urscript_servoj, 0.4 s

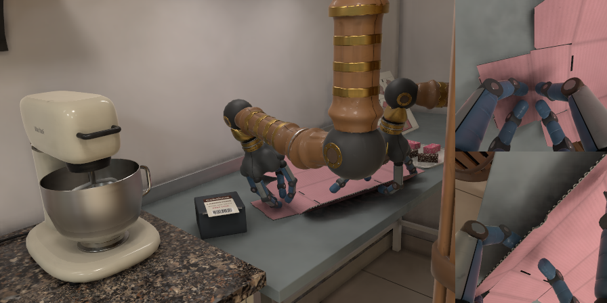R joints -88 -30 34 120 5 -83 57, 395 -65 899, 27 7 -96, 96 3 27, 41, tips 0 -30 163, 144 0 159, 0 30 163, -146 0 157. L joints 11 -5 -2 103 21 -102 127, 484 195 884, -3 -37 -93, 66 -70 26, 25, tips 0 23 179, 21 1 177, -2 -21 178, -24 0 179. Torso joints 606. Base. Camera -509 680 1351, 91 -31 -27, -34 -94 -8
servoj([-1.5439, -0.5196, 0.5934, 2.0954, 0.0800, -1.4532, 1.0020]) # right
rq_move(202) # right
set_thumb([0.000, -0.030, 0.163]) # right
set_index([0.144, 0.000, 0.159]) # right
set_middle([0.000, 0.030, 0.163]) # right
set_ring([-0.146, 0.000, 0.157]) # right
servoj([0.1857, -0.0896, -0.0410, 1.7911, 0.3731, -1.7740, 2.2086]) # left
rq_move(222) # left
set_thumb([0.000, 0.023, 0.179]) # left
set_index([0.021, 0.001, 0.177]) # left
set_middle([-0.002, -0.021, 0.178]) # left
set_ring([-0.024, 0.000, 0.179]) # left
set_torso([0.606])
set_base([0.000, 0.000, 0.0000])

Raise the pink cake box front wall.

servoj([-1.5305, -0.4053, 0.6581, 2.0701, 0.0810, -1.5678, 0.8978]) # right
rq_move(203) # right
set_thumb([0.000, -0.029, 0.163]) # right
set_index([0.147, 0.000, 0.156]) # right
servoj([0.1862, -0.0901, -0.0410, 1.7706, 0.3783, -1.7567, 2.2006]) # left
rq_move(207) # left
set_thumb([0.000, 0.024, 0.179]) # left
set_index([0.036, -0.005, 0.184]) # left
set_middle([0.010, -0.034, 0.183]) # left
set_ring([-0.023, 0.000, 0.179]) # left
set_torso([0.605])
set_base([0.000, 0.000, 0.0001])
